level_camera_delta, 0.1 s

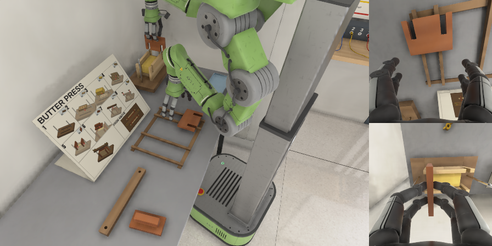R -149 626 1168, 1 100 -1, -36 -1 -93, 5, tips 18 -11 145, 18 10 146, -18 10 146, -18 -11 146. L -29 743 784, 1 100 2, -55 2 -83, 126, tips 19 72 147, 18 -72 147, -18 -72 147, -18 72 147. Base. Camera 819, 0 74 68, 100 0 0

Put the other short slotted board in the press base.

R495502502500500501495t500529482i500458468m500458470r500541470 L521507486498491501500t500500500i500500500m500499500r500501500
